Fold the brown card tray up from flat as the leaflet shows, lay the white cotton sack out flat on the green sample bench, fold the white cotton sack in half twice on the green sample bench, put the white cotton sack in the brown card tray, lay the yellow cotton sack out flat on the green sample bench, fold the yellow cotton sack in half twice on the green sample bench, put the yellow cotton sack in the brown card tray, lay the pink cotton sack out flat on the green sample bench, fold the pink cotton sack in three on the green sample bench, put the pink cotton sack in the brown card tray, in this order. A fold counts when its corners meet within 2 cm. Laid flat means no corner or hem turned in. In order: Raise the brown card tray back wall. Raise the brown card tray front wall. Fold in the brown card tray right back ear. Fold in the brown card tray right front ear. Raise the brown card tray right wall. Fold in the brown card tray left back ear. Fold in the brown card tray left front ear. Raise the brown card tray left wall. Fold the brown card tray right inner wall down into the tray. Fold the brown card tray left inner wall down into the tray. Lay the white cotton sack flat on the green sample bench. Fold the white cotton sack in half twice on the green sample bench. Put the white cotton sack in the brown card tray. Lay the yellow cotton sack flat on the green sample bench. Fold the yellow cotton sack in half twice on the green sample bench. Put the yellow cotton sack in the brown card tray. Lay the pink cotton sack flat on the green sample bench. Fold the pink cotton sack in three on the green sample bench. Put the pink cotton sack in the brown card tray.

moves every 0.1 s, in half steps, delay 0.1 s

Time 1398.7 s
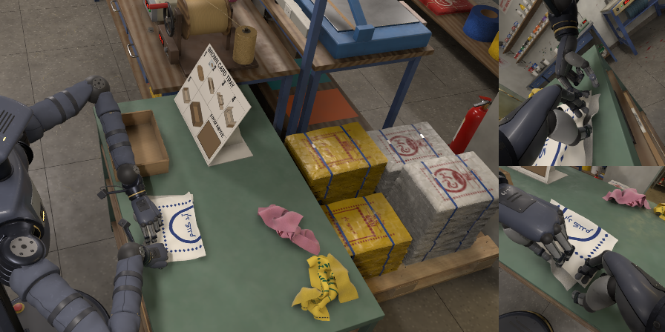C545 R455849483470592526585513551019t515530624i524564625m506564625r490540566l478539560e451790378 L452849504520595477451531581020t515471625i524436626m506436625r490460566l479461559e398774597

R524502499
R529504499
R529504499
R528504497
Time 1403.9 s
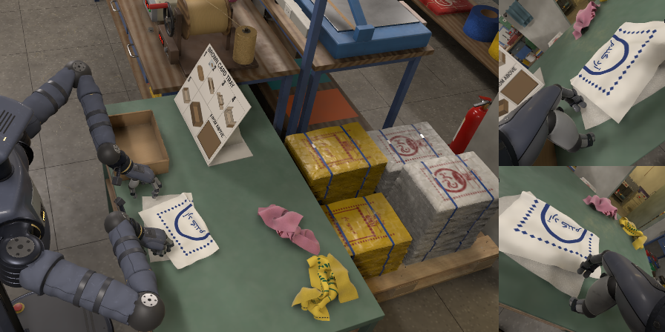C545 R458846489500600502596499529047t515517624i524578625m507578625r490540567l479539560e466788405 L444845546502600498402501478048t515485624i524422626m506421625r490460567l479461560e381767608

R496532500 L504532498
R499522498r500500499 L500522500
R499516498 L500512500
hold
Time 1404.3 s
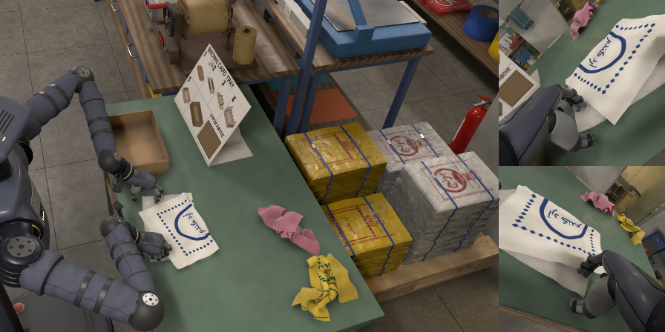C545 R458851489503600503597497526047t514516624i524578625m507579625r490540566l479539560e466793408 L445851545504600499402504480048t515484624i524422626m506421625r490460567l478461560e384772607

hold
Rt501498501
R502514499
R501510497t502498501 L500506500t501501501
R501508497
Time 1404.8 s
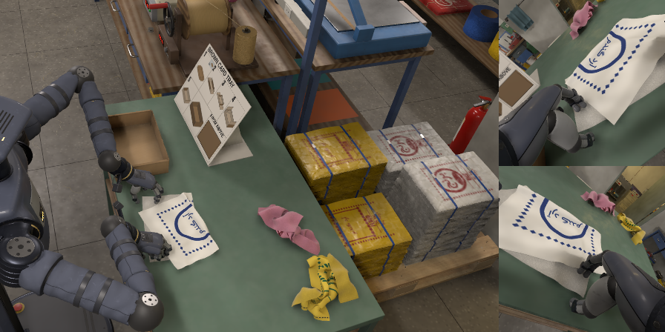C545 R458851489502600503597497526047t514516624i524578625m507579625r490540566l479539560e466793408 L445851545504600499402503480048t514484624i524422626m506421625r490460567l478461560e384772607

R502506499t502497501
R500504500
L498506501
Lt502501500
L498506501499500498500
hold
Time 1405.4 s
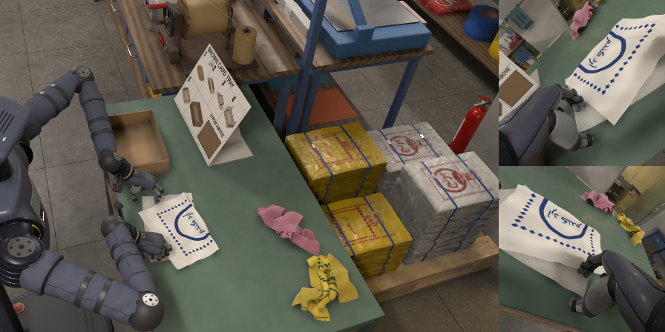C545 R458851489503600502597497526048t515516625i524578625m507579625r490540566l479539560e466793408 L445851545504600499402503480048t514485625i524422626m506421625r490460567l478461560e384772607

Rt501497500
Rt501503500i500496500m500496500 L500506500t501497500i500505500m500504500
Rt500505500i500495500m500495500 Lt501495500i500506500m500505500
Rm500495500 Li500506500m500505500
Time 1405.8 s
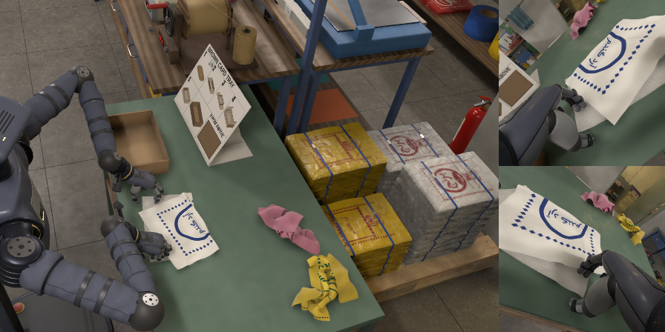C545 R458851489503600502597497526047t515516625i524577625m507578625r490540566l479539560e466793408 L445851545504600498402504480047t515485624i524423626m506422625r490460567l478461560e383772607

Rt500505500i500495500m500495500 Lt501495500i500506500m500505500
Rt500506500i500496500m500495500 Li500506500m500505500
Ri500496500m500495500 L503504501t500495500i500506500m500505500
Rt501507499i500496500m500495500 Lt501500500i500506500m500505500
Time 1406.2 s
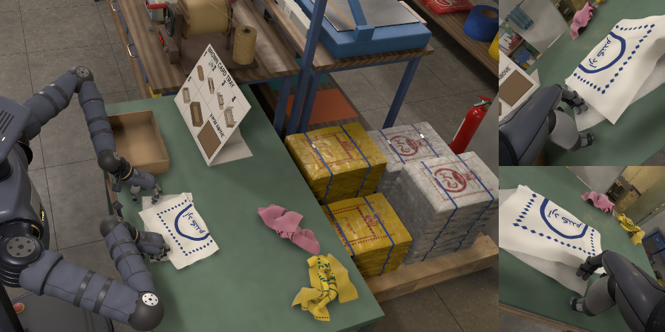C545 R457851489503600502597497526038t514518625i524571625m507571625r490540566l479539560e466793408 L445851545504600498402504480038t514483624i524431626m506429625r490460567l478461560e383772607

Rt501508499i500496500m500495500 Li500506500m500505500
R504504498i500496500m500495500 Li500506500m500505500
R502502499t500505500i500496500m500495500 Li500506500m500505500
Rt500504500i500496500m500495500 Li500506500m500505500
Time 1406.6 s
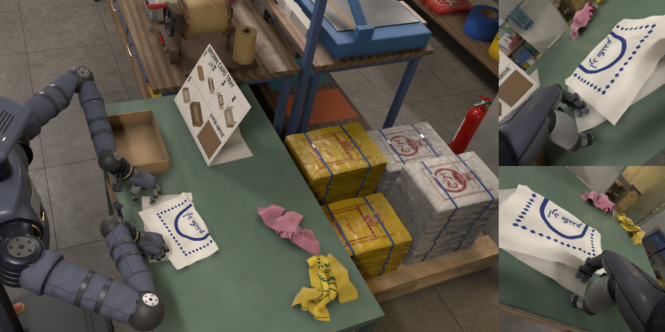C545 R458851489503600502597497526026t515524624i524566625m507565625r490540566l479539560e466793408 L445851545504600498402504480032t515483624i524438626m506435625r490460567l478461560e383772607

Rt500504500i500495500m500495500 Li500507500m500505500
Rt500505500i500495500m500494500 Li500507499m500505500
R502504499t500505500i500495500m500494500 Li500507499m500505500
Rt500505500i500495500m500494500 Li500506499m500505500
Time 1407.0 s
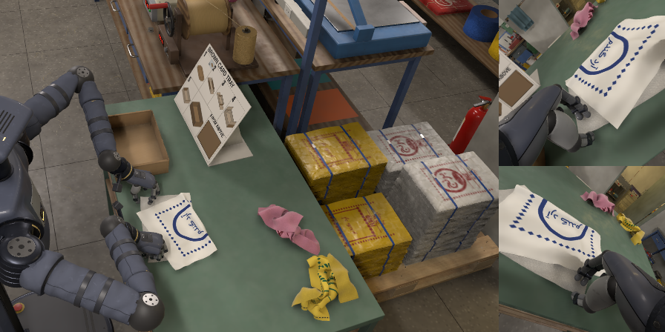C545 R458851489503600502597497526017t515528624i524560625m507559626r490540566l479539560e466793408 L445851545504600498402504480025t515483624i524446626m506442625r490460567l478461560e383772607

Rt500506500i500495500m500494500 L500506500i499505499m500505500
Rt500506500i500495500m500494500 Lm500505500
R500506500t500507500i500495500m500494500 Lm500505500
Rt500508499i500495499m500495499 Lm500505500
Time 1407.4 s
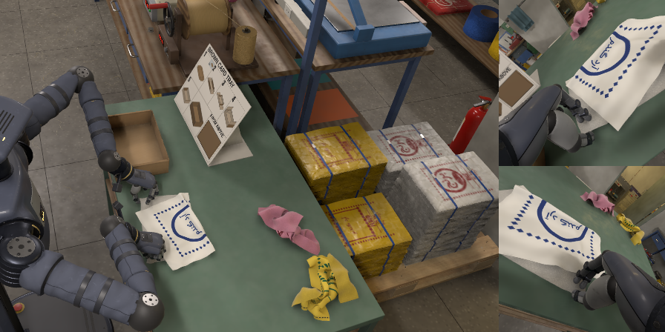C545 R458851489503600502597496526006t515532625i524554626m507552626r490540566l479539560e466793408 L445851545504600498402504480018t515483624i524453625m506448625r490460567l478461560e383772607

R502506499t500509499i500494499 Lt501493500i500499501m500501500
Rt500509499 Lt501488499i499501500m500502499r500500498l501500498
R502504499 L500504500t501483498i499504499m500503498r500500497
Rt499507498i499499500m499496499l500500499 L501504502t501484498i499505498m499505498r500500497l501500497
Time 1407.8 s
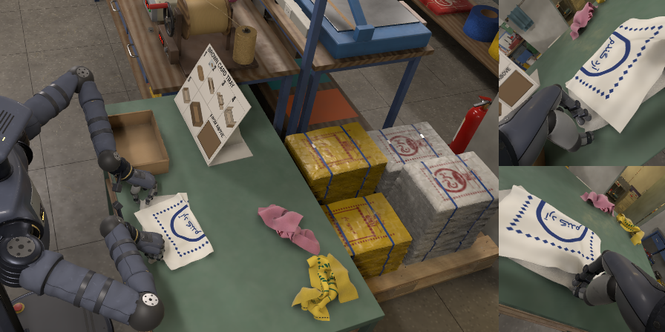C545 R458851489503600502597496526000t516537625i524548625m507549626r490540566l479539560e466793408 L445851545504600498402504480014t515481624i523453625m506452625r490460566l479461560e383772607

Rt500512496i498496499m499494498r500500497l500500498 Lt501489498i499504498m499505498r500500497
Rt500514495i497494498m499494497l501500497 Lt500493499m500504499r500500497l501500497
R500504500i498494498r500500497 L500504500t500494499r500500497
Rr500500497l501501497 Lr500500497l500500498
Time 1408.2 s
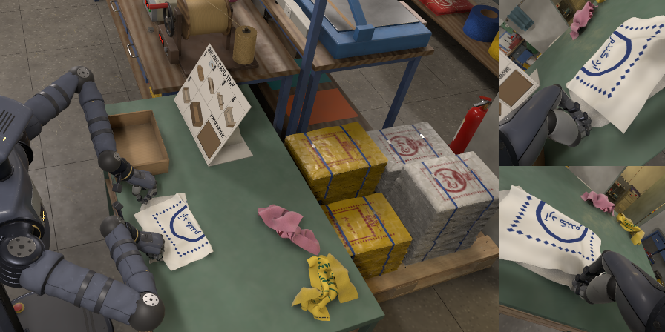C545 R458851489503600502597497526000t516541625i524549625m506545625r490540564l479539558e466793408 L445851545504600498402504480000t515467623i521459622m506457623r490460562l479461556e383773607

Rr500500497 Lt501494499r500500497l500500498
R502506499r500500497l500500498 Ll500500498
Rr500500497l500500498 Lr500499498l500499498
Rl500501498
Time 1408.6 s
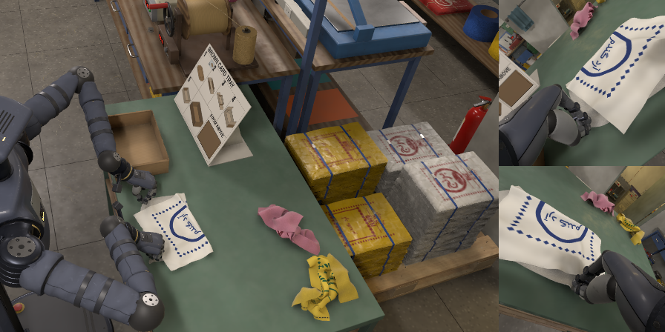C545 R458851489503600502597496526000t516541624i524548625m506545625r490540560l479539555e466793408 L445851545504600498402504480000t515467623i522458622m506457623r491460559l479461553e383773607

Rr500501498l500501498 L501506502t501494498r499499498l500499499
R502504499r500501498l500501498 Lr499499499l500499499
hold
Rr499501499l500501499 Lr500499499l500499499
Rl500501499 Lr500499499
Rr500501499 Lr500498499
Rt500514495i498493497m499495497r500502499 Lt501491498i500501500m499502499
Rt501521491i496490496m498492495r500501500 Lt502484495i498504498m499505497r500499500
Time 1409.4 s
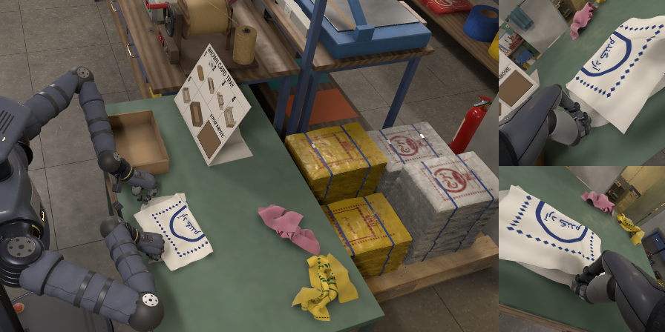C545 R458851489503600502597496526000t516542624i524548625m506545625r490542556l478542551e466793408 L445851545504600498402504480000t515467623i522458622m506457623r490458556l478458551e383773607

R501502502t502523490i496489495m498491494 L501502502t502483494i498505498m499506496
R503498501m498492495 L501498502
R503488501 L504490503i498508496
R506466504r500501499 L506468504
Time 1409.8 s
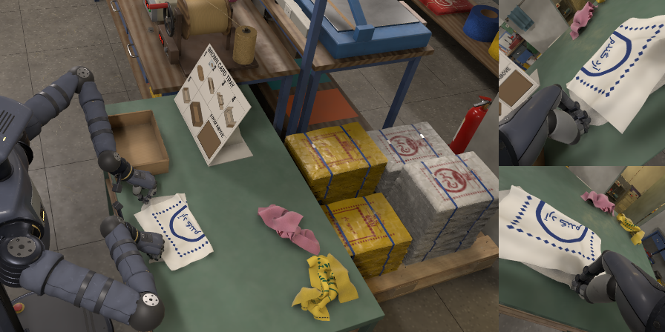C545 R458851489503600502597497526000t516543624i525548625m507544623r490543556l478542551e466793408 L445851545504600498402504480000t514463622i521456623m505459622r490457556l478458551e383773607

R511448503 L509446504
R510448502m499493496 L508446503
R499502498 L499502498
R496524500
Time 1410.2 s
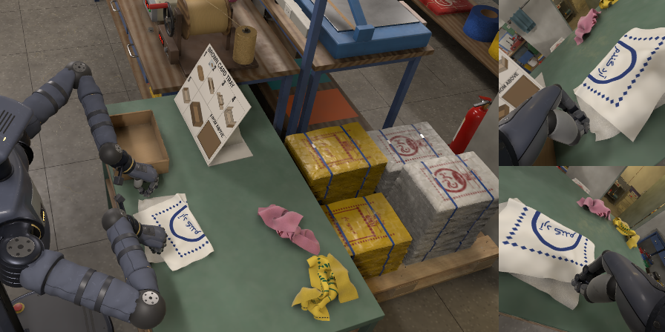C545 R460842489503600502597497526000t516545623i526548625m506543623r490543556l478542551e466789407 L447842546504600498402504480000t514464623i518456623m505459622r490457556l478458551e381768608

Rt499496501i498501500m501508502r500499501l500500501 Li502505497m500501497
Ri498502500r500498504l501499504 L501500502
Rt499505498i497497498m500503500r500498506l501498505
Rt501517493i496490496m499496498r500499503l501499503 Li499506497m500503498
